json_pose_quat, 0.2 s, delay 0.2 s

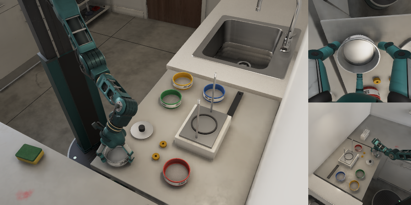R 558 -141 27, 0 0 -100, 26 97 0, 105, tips 0 -62 152, 52 30 153, -52 30 153. Base. Camera 1165 -403 932, -56 43 -71, 66 75 -7
{"arm": {"position": [0.558, -0.141, 0.027], "rotation": [0.001, -0.129, -0.992, -0.001], "gripper": 0.105, "thumb": [0.000, -0.062, 0.152], "index": [0.052, 0.030, 0.153], "middle": [-0.052, 0.030, 0.153]}, "base": [0.000, 0.000, 0.000]}

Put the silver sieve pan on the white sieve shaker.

{"arm": {"gripper": 0.082, "thumb": [0.000, -0.048, 0.152], "index": [0.034, 0.019, 0.152], "middle": [-0.035, 0.020, 0.152]}}
